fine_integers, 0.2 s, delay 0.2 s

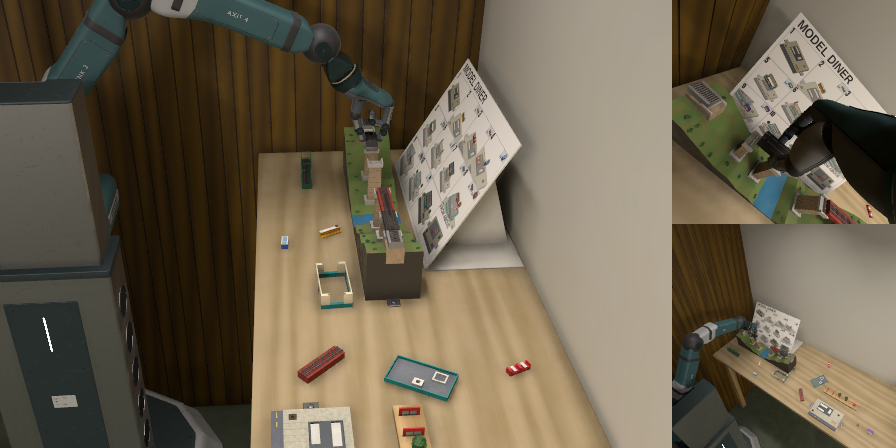R 136 -638 160, 2 2 -100, 7 -100 -2, 10, tips 15 29 124, 15 63 125, 6 44 63. Base. Camera -1305 -440 867, 84 -7 -54, -8 -100 1
13626,-63807,15994,-31169,-1050,-287,984,1503,2880,12402,1517,6334,12517,619,4394,6298,0,0,0

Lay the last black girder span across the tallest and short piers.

13761,-64521,14834,-31238,-1227,-174,0,1546,3757,12164,1640,5493,12289,611,4397,6292,0,0,1
